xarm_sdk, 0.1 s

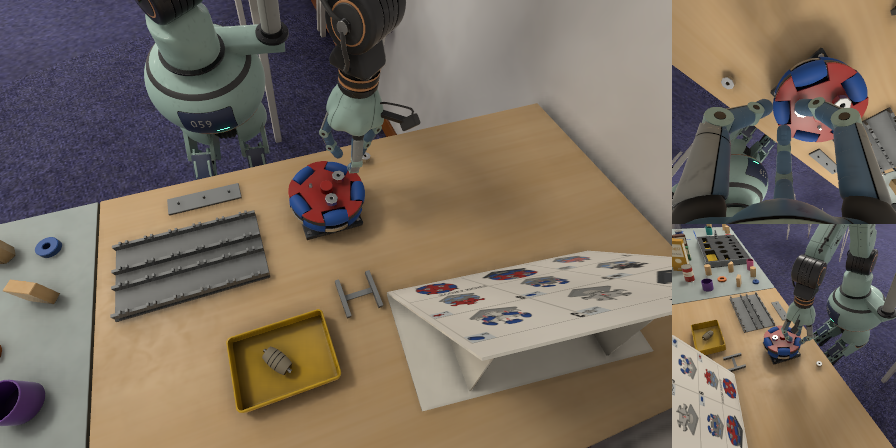R 391 325 120, 0 -1 -100, 45 -89 0, 30, tips 0 -23 146, 20 11 147, -20 11 147. Base. Camera 791 215 572, -49 11 -86, 17 98 3
arm.set_servo_cartesian([390.9, 324.7, 119.7, 179.8, 0.4, 27.0])
arm.set_gripper_position(178)
arm.move_thumb(0.0, -22.9, 146.5)
arm.move_index(19.6, 11.5, 146.7)
arm.move_middle(-19.9, 11.5, 146.7)
base.move(0.0, 0.0, 0.0)

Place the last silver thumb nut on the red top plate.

arm.set_servo_cartesian([363.4, 344.3, 115.7, 180.2, 0.6, 52.6])
arm.move_thumb(0.0, -23.0, 146.5)
arm.move_index(20.0, 11.8, 147.0)
arm.move_middle(-19.2, 11.7, 146.5)
base.move(-0.2, -0.1, 0.0)
